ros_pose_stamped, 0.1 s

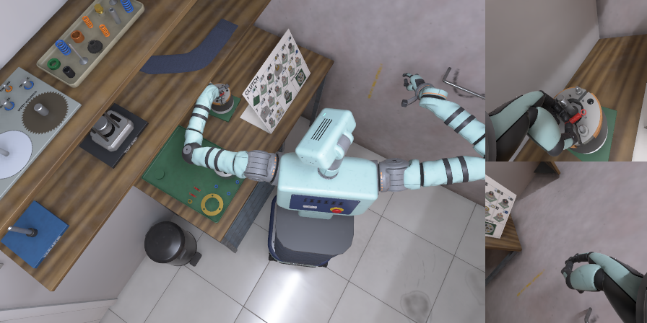R 440 -316 1163, 26 2 -97, 96 8 26, 0, tips 28 65 80, 24 92 102, 4 34 54. L 472 493 947, 1 -33 -94, -77 -61 20, 0, tips 15 -30 90, 16 -46 92, 5 -37 59. Base. Camera -359 153 2351, 33 12 -93, 12 -99 -8
right_pose: {position: {x: 0.4403, y: -0.3163, z: 1.1627}, orientation: {x: 0.670, y: 0.731, z: 0.095, w: 0.088}}
right_gripper: {position: 0.0000}
right_thumb: {thumb_x: 0.0275, thumb_y: 0.0651, thumb_z: 0.0795}
right_index: {index_x: 0.0243, index_y: 0.0918, index_z: 0.1021}
right_middle: {middle_x: 0.0042, middle_y: 0.0341, middle_z: 0.0538}
left_pose: {position: {x: 0.4719, y: 0.4927, z: 0.9467}, orientation: {x: 0.893, y: -0.417, z: 0.075, w: 0.149}}
left_gripper: {position: 0.0000}
left_thumb: {thumb_x: 0.0146, thumb_y: -0.0304, thumb_z: 0.0905}
left_index: {index_x: 0.0155, index_y: -0.0465, index_z: 0.0917}
left_middle: {middle_x: 0.0054, middle_y: -0.0366, middle_z: 0.0586}
base: {forward: 0.0000, left: 0.0000, turn_left: 0.000}

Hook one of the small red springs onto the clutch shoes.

right_pose: {position: {x: 0.4402, y: -0.3161, z: 1.1628}, orientation: {x: 0.670, y: 0.731, z: 0.095, w: 0.088}}
right_thumb: {thumb_x: 0.0275, thumb_y: 0.0651, thumb_z: 0.0794}
right_index: {index_x: 0.0238, index_y: 0.0914, index_z: 0.1018}
right_middle: {middle_x: 0.0042, middle_y: 0.0341, middle_z: 0.0537}
left_pose: {position: {x: 0.4702, y: 0.4920, z: 0.9419}, orientation: {x: 0.892, y: -0.417, z: 0.081, w: 0.155}}
left_gripper: {position: 0.0001}
left_thumb: {thumb_x: 0.0148, thumb_y: -0.0328, thumb_z: 0.0894}
left_index: {index_x: 0.0155, index_y: -0.0450, index_z: 0.0910}
left_middle: {middle_x: 0.0053, middle_y: -0.0366, middle_z: 0.0585}
